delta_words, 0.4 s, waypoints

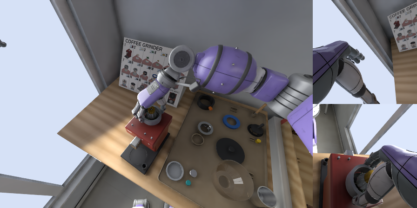R -18 380 257, 0 100 0, -92 0 -39, 68, tips 15 5 124, 23 88 126, 6 88 125, -11 43 56. L -441 164 290, 0 100 9, -3 9 -100, 96, tips 15 12 123, 21 -106 124, 4 -106 125, -13 -107 122. Base. Head 1 51. Camera 580, 0 78 63, 100 0 0

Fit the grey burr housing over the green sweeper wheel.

R left 1 down 9 close 15t501517499i499492500m500490499r500500500
